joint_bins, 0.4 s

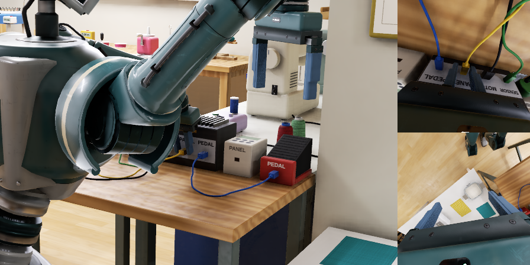R joints -7 132 38 113 -41 94 -138, 324 -262 332, 0 0 -100, 0 100 0, 110. L joints 104 54 -117 92 -101 64 -114, 557 354 56, 31 14 -94, -42 91 0, 27. Torso joints 379. Base. Camera -414 -1045 501, 57 79 -23, 81 -58 3

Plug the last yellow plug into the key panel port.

128 128 128 128 128 128 128 255 144 145 131 150 128 146 135 78 128 128 128 128
